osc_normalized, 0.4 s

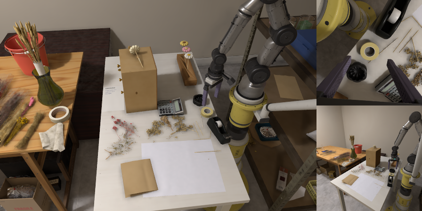R 176 -20 102, 0 0 -100, 82 57 0, 80. Camera 522 812 896, -8 -71 -70, -99 11 0

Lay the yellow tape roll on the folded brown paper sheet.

[0.008, -0.007, -0.300, 0.000, 0.000, 0.000, -0.92]
